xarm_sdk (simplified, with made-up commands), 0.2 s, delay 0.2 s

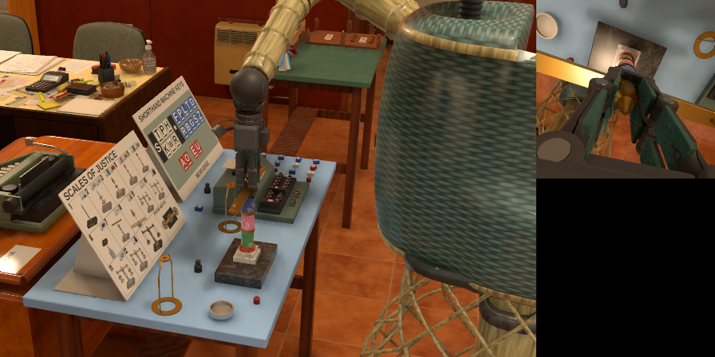R 522 -34 256, -1 0 -100, 23 -97 0, 23. Base. Camera -141 1404 997, 35 -83 -42, -92 -40 3
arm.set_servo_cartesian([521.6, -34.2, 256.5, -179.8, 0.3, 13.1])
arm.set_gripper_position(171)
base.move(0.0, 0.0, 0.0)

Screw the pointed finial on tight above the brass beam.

arm.set_servo_cartesian([521.8, -34.8, 257.2, -179.8, 0.5, -33.3])
arm.set_gripper_position(84)
